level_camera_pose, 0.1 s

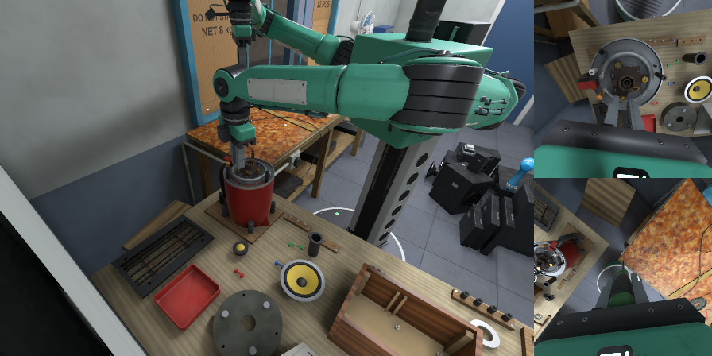R -77 200 876, 0 100 0, -22 0 97, 29. L -66 370 550, 0 100 0, 57 0 -82, 15. Base. Camera 602, 2 61 79, 100 -4 0
R481550469500600500478500597029 L483592388500600500557500418015 B500500500

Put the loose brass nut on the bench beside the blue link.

R481550469500600500478500597000 L483592388501600500514500401015
